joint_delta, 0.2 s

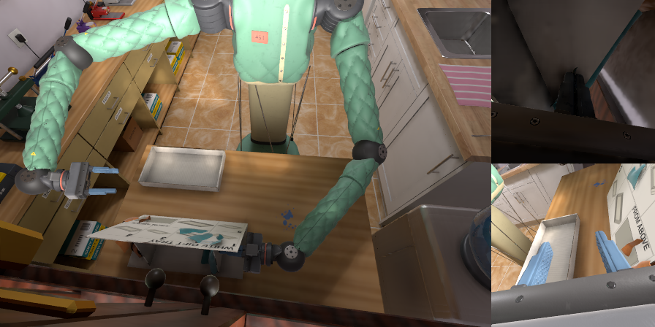R joints 77 70 -88 81 -24 90 -94, 731 -493 221, -25 90 -35, 97 21 -13, 61. L joints 50 20 -55 73 133 -51 -84, 893 -107 123, 0 -100 -5, 100 0 0, 2. Torso joints 719. Base. Camera 1025 18 868, -52 -10 -85, -11 99 -5

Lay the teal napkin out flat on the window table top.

R480460503423559510536496 L497499501496501498495504 T505 B500500500
